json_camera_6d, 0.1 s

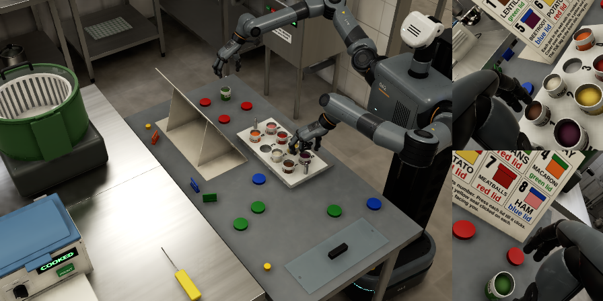R 10 -342 2127, 3 73 68, -90 31 -29, 70, tips 17 3 124, 28 90 124, 6 90 125, -13 40 67. L 288 -7 1795, 2 73 68, 99 -9 7, 65, tips 17 -6 124, 27 -88 125, 6 -88 125, -13 -40 66. Base. Camera 1349, -3 -73 -68
{"right": {"position": [0.010, -0.342, 2.127], "rotation": [0.429, 0.607, -0.668, -0.903, 0.314, -0.295], "gripper": 0.070, "thumb": [0.017, 0.003, 0.124], "index": [0.028, 0.090, 0.124], "middle": [0.006, 0.090, 0.125], "ring": [-0.013, 0.040, 0.067]}, "left": {"position": [0.288, -0.007, 1.795], "rotation": [-0.116, -0.679, 0.725, 0.993, -0.091, 0.073], "gripper": 0.065, "thumb": [0.017, -0.006, 0.124], "index": [0.027, -0.088, 0.125], "middle": [0.006, -0.088, 0.125], "ring": [-0.013, -0.040, 0.066]}, "base": [0.000, 0.000, 0.000]}

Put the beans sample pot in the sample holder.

{"right": {"position": [0.009, -0.338, 2.130], "rotation": [0.437, 0.605, -0.666, -0.899, 0.319, -0.300], "gripper": 0.064, "thumb": [0.017, 0.006, 0.124], "index": [0.028, 0.087, 0.124], "middle": [0.006, 0.088, 0.125], "ring": [-0.013, 0.040, 0.067]}, "left": {"position": [0.307, 0.022, 1.765], "rotation": [-0.133, -0.674, 0.726, 0.991, -0.109, 0.080], "gripper": 0.066, "thumb": [0.017, -0.006, 0.124], "index": [0.028, -0.088, 0.125], "middle": [0.006, -0.088, 0.125], "ring": [-0.013, -0.040, 0.066]}, "base": [0.000, 0.000, 0.000]}
